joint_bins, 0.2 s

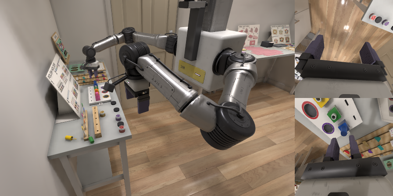R joints 99 67 -114 79 96 -76 134, 528 -545 125, 0 0 -100, 83 -55 0, 28. L joints 81 35 -61 106 89 -115 69, 494 164 286, 0 0 -100, 0 -100 0, 94. Torso joints 380. Base. Camera 686 600 601, -40 -74 -53, -88 47 0

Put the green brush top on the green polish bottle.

128 129 130 129 127 127 117 76 128 128 128 128 128 128 128 255 128 128 128 128
